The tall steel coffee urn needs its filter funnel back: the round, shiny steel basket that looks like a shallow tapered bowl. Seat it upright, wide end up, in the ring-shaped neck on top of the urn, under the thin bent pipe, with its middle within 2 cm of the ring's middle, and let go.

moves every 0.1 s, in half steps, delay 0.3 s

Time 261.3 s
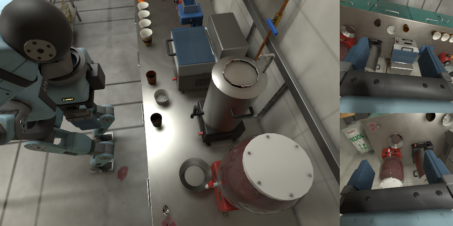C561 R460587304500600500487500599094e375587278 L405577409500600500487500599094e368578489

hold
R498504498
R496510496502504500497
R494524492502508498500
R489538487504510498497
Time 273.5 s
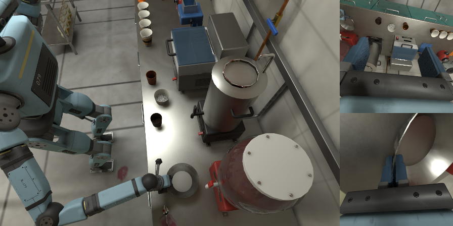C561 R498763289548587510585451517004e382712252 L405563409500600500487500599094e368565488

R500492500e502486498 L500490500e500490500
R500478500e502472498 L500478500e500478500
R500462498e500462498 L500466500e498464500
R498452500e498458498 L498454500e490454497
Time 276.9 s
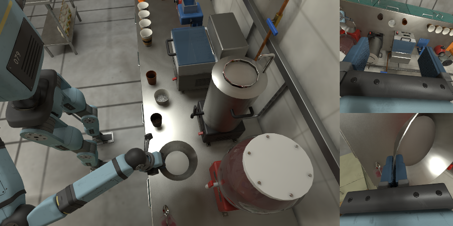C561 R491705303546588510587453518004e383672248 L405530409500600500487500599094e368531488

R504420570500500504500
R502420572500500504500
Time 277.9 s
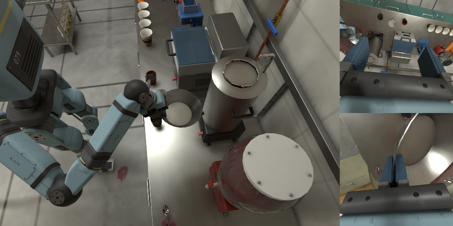C561 R493661342539592508590461518004e416666273 L405530409500600500487500599094e368531488

R548430559500500506500e553412555
R559438552500500506500e546416557
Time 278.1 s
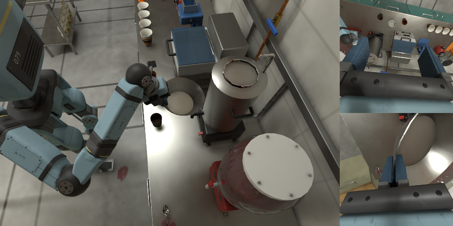C561 R495653349537593508591462518004e423661280 L405530409500600500487500599094e368531488

R569450544500500506500e540426564
R572460532500500504500
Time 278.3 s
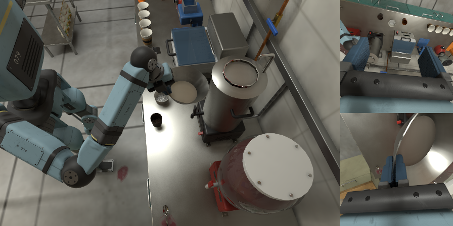C561 R499645357534594507592465518004e429651285 L405530409500600500487500599094e368531488

R563474522500500504500
R551484511500500502500
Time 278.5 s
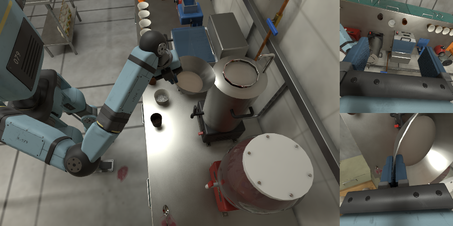C561 R506638363531595507593468518004e435642292 L405530409500600500487500599094e368531488

R534492504500500500500
R520498501500500500500
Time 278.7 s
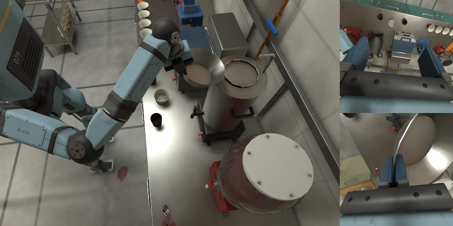C561 R514633366528596507594471518004e439635299 L405530409500600500487500599094e368531488

hold
hold
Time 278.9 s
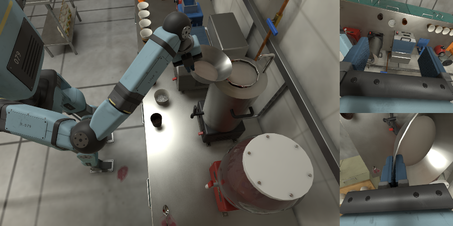C561 R519631368527596507594472518004e440632305 L405530409500600500487500599094e368531488

R502500498
hold
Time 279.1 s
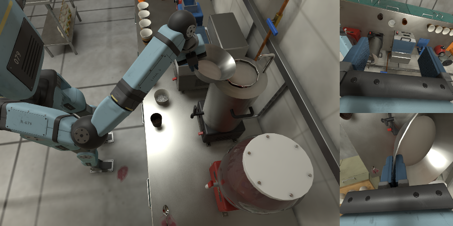C561 R522631368526596507595473518004e441631307 L405530409500600500487500599094e368531488

R502498500
R506500502
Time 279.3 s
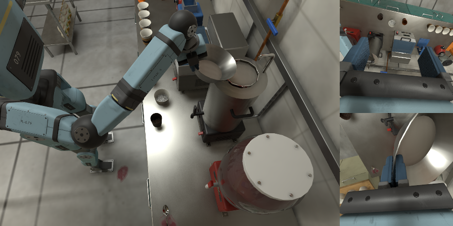C561 R522631368526596507595473518004e441631307 L405530409500600500487500599094e368531488

R516502503
R530504504498500500500
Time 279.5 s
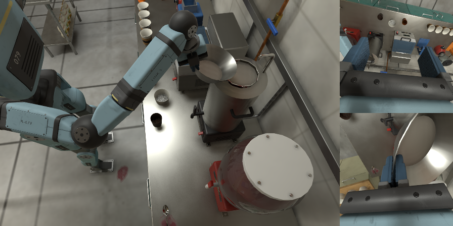C561 R522631368526596507595473518004e441631307 L405530409500600500487500599094e368531488

R544504505
R559506508500500500500
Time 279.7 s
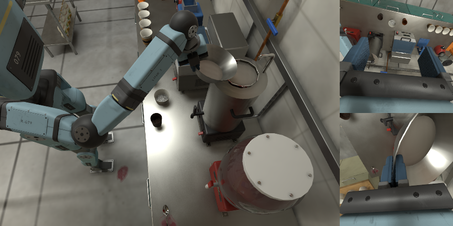C561 R523631368526596507595473518004e441630308 L405530409500600500487500599094e368531488

R571506510
R573508512500500496500
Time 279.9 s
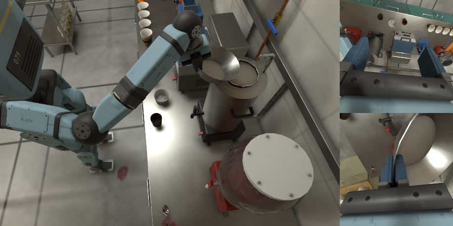C561 R526631369526596506595473518004e442629311 L405529408500600500487500599094e368531488

R569510510500500492500
R557512507501500484500
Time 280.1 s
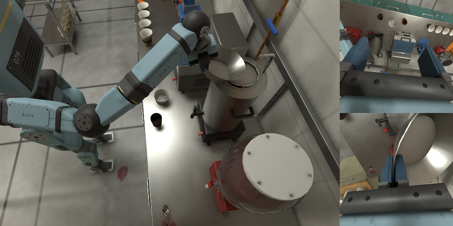C561 R532632369525597506595474518004e443626317 L405530408500600500487500599094e368531488

R546514505503500478500
R536518502503500476500
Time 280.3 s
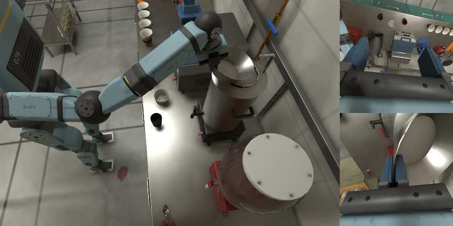C561 R541633371525596507595474518004e444622326 L405530409500600500487500599094e368531488

R526520502503500476500 L500500496
R518522501503500480500
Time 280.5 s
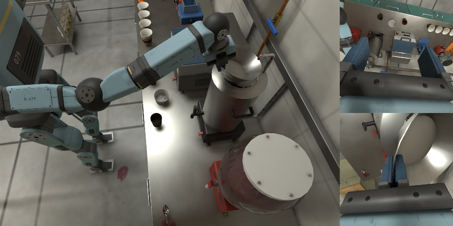C561 R547635371530595507593469518004e444619332 L405530409500600500487500599094e368531488

R512520501503500488500e501520480
R506520502502500494500e499512486
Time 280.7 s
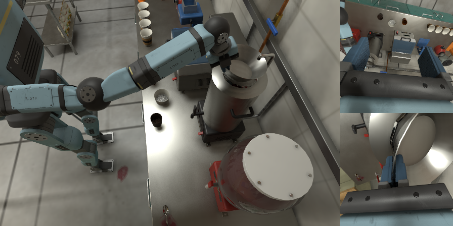C561 R551637372538592508590461518004e444621332 L405530409500600500487500599094e368531488

R502518502
R500516500
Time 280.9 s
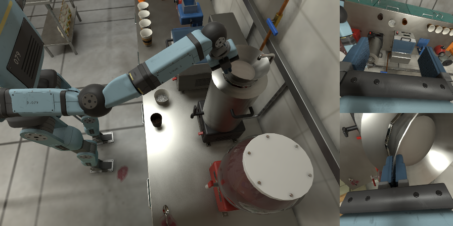C561 R554639372545589508587454517004e444624329 L405530408500600500487500599094e368531488

R500512500
hold
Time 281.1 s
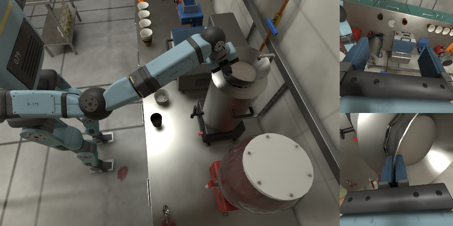C561 R554642372547588509586452517004e444626328 L405530408500600500487500599094e368531488

hold
hold
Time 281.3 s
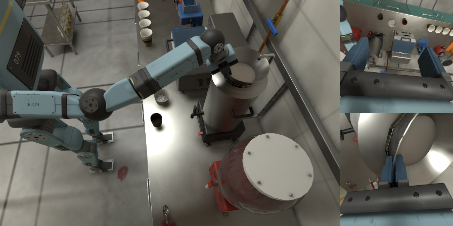C561 R555644372548588509586452517004e444627328 L405530409500600500487500599094e368532488

R500500500500500500500 Le474486496
hold
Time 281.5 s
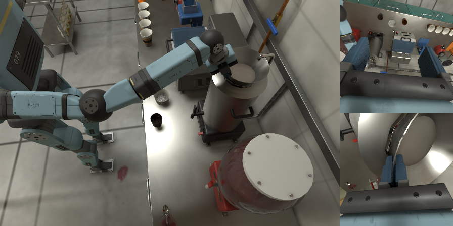C561 R554644372548587509586451517004e444627328 L405529408500600500487500599094e368531488

R500500500
hold
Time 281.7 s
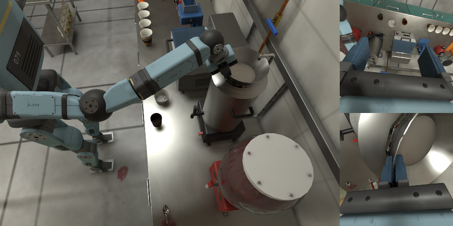C561 R554644372548587509586451517004e444627327 L405530409500600500487500599094e368532488

hold
R502500500500500500528
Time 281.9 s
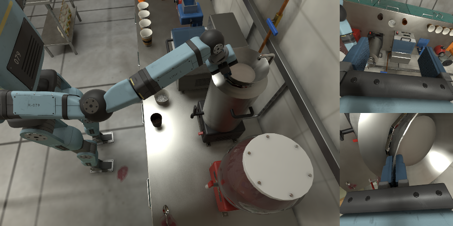C561 R554644372548587509586451517004e444627327 L405530409500600500487500599094e365530488

hold
R500502500
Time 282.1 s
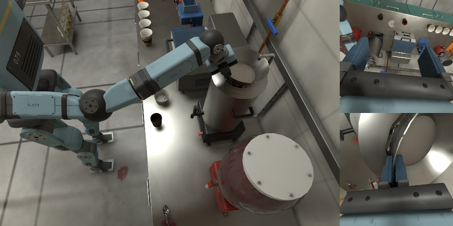C561 R554644372548587509586451517004e444627328 L405530408500600500487500599094e365530488

hold
R500500500
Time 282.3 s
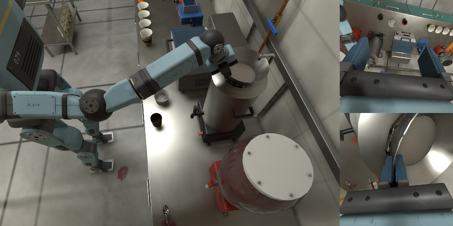C561 R555644372548587509586451517004e444627328 L405530409500600500487500599094e365530488

hold
hold
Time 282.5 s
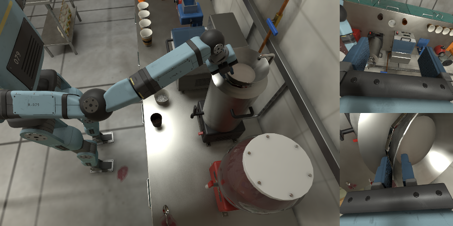C561 R555644372548587509586451517031e444627328 L405530409500600500487500599094e365530488

R496496498
R490490497500500500508
R484474495
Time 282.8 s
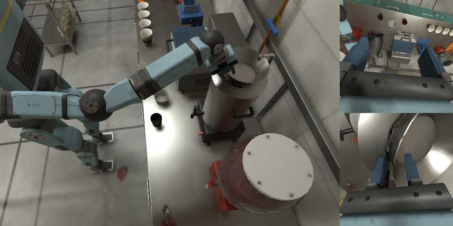C561 R555644372548587509586451517032e444627328 L405530409500600500487500599094e365530488

R476458495500500500520
R461444492
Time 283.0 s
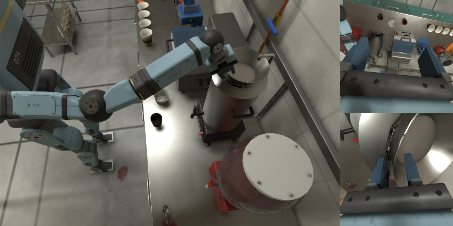C561 R554643372548587509586451517032e444627327 L405530409500600500487500599094e365530488

R447438489500500500516
R427450486
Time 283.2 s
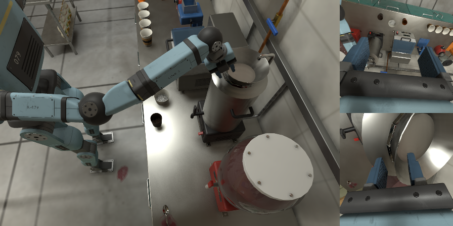C561 R552640372548587509586451517050e444627325 L405530409500600500487500599094e365530488

R409468482500500502514e485516417
R405484480
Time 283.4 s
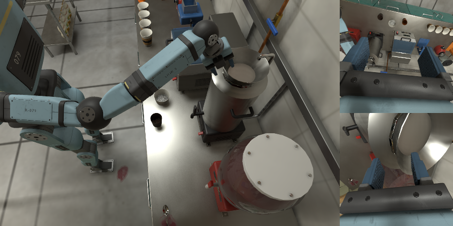C561 R547633371548587509586451517062e443627320 L405530409500600500487500599094e365530488

R411492479500500502509
R423496485
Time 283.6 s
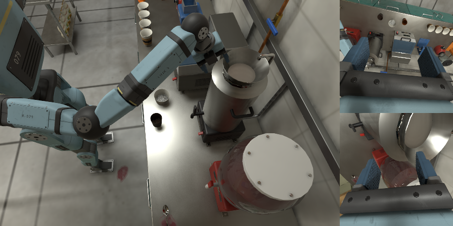C561 R538628369548587509585451517078e442628313 L405530409500600500487500599094e365530488

R439496490500500502503
R460498494
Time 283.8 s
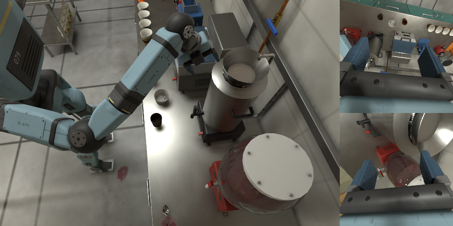C561 R527627367548587509586451517091e440630304 L405530408500600500487500599094e365530488

R478500495
R490502497
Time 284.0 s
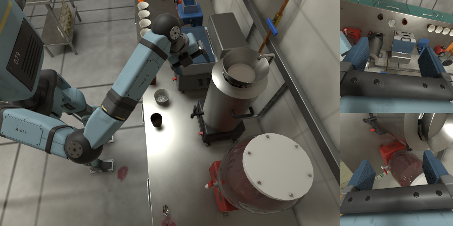C561 R519626365548587509586451517094e438633297 L405530408500600500487500599094e365530488

hold
hold
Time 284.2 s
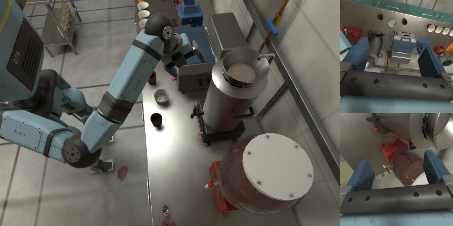C561 R516626365548587509586451517094e437634294 L405529409500600500487500599094e365530488

hold
hold
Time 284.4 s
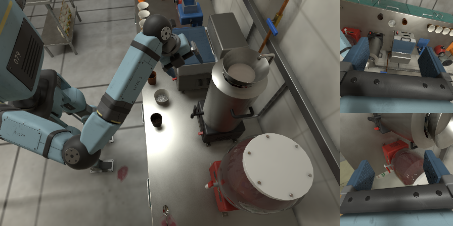C561 R515626364548587509586452517094e436635293 L405530409500600500487500599094e365530488

hold
hold
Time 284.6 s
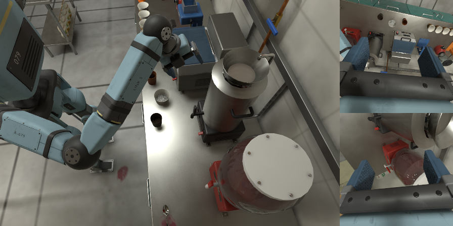C561 R515626364547588509586452517094e436635293 L405530408500600500487500599094e365530488

hold
hold
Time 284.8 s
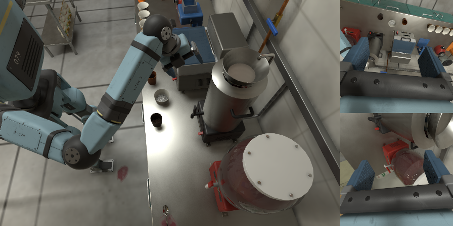C561 R515626364547588509586452517094e437635293 L405530409500600500487500599094e365530488

hold
hold
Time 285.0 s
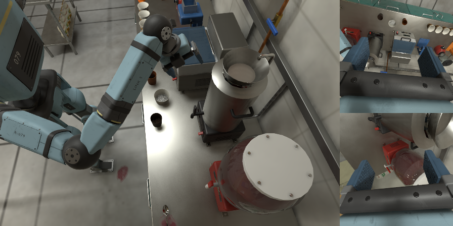C561 R515626364547588509586452517094e437635294 L405530409500600500487500599094e365530488

hold
hold
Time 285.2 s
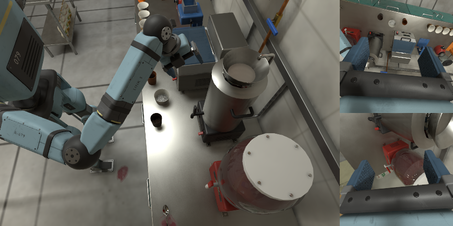C561 R515626364547588509586452517094e437635294 L405530408500600500487500599094e365530488

done
